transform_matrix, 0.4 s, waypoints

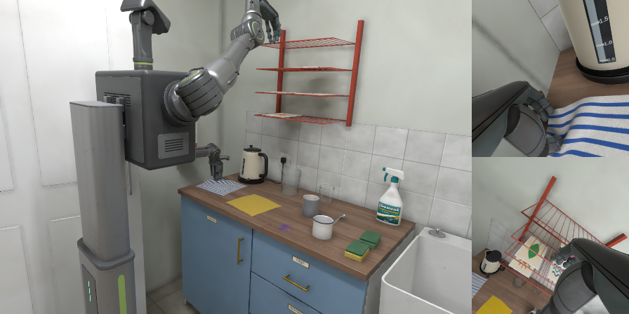R 709 35 1715, 0 0 -100, 100 0 0, 114, tips 18 -13 147, 25 124 148, 5 125 149, -15 125 145, -33 123 122. L 808 449 877, -1 3 -100, -81 -58 -1, 40, tips 18 -29 147, 25 -89 148, 5 -85 149, -15 -84 145, -33 -87 130. Camera -463 -955 1497, 69 68 -24, 70 -71 3
right matrix: 0.000 1.000 -0.002 0.709 1.000 0.000 -0.002 0.035 -0.002 -0.002 -1.000 1.715; gripper: 0.114; thumb: 0.018 -0.013 0.147; index: 0.025 0.124 0.148; middle: 0.005 0.125 0.149; ring: -0.015 0.125 0.145; little: -0.033 0.123 0.122
left matrix: 0.583 -0.812 -0.007 0.808 -0.812 -0.583 0.028 0.449 -0.027 -0.010 -1.000 0.877; gripper: 0.040; thumb: 0.018 -0.029 0.147; index: 0.025 -0.089 0.148; middle: 0.005 -0.085 0.149; ring: -0.015 -0.084 0.145; little: -0.033 -0.087 0.130

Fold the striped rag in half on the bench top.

right matrix: 0.000 1.000 -0.001 0.709 1.000 0.000 -0.001 0.035 -0.001 -0.001 -1.000 1.715
left matrix: 0.583 -0.812 -0.006 0.800 -0.812 -0.583 0.010 0.438 -0.011 0.000 -1.000 0.875; gripper: 0.035; thumb: 0.019 -0.036 0.147; index: 0.025 -0.088 0.149; middle: 0.005 -0.083 0.149; little: -0.033 -0.086 0.130
